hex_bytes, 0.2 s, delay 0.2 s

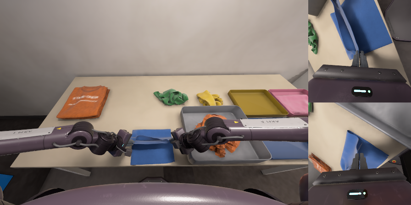R 92 595 223, -34 88 32, 45 46 -77, 3. L -128 593 214, 35 88 32, -46 46 -76, 2. Base. Head 0 50. Camera 681, -1 77 64, 100 1 0

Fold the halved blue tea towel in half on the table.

7A889E84C768861751F4185989F85876179D8C4FC9800800800800800
